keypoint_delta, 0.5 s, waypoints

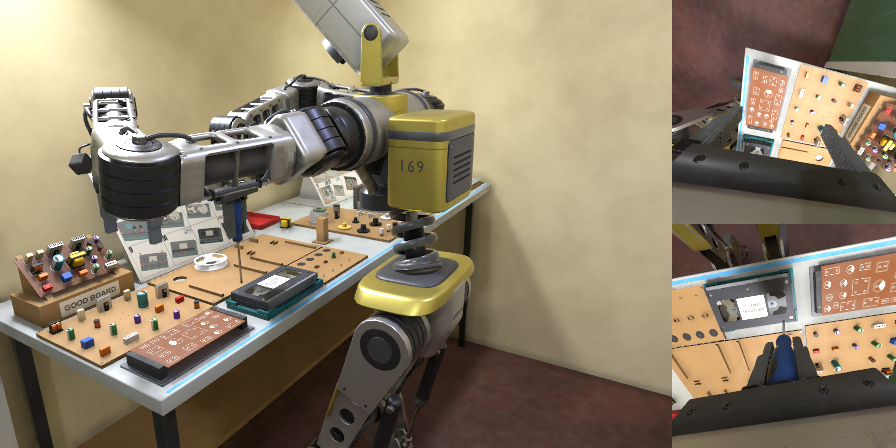R -221 328 1031, 0 100 0, -48 0 -88, 25. L -357 262 827, 0 100 0, -84 0 54, 110. Base. Camera 1304, -1 30 95, 100 2 0

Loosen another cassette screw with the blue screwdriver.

R533499549500500458503500542
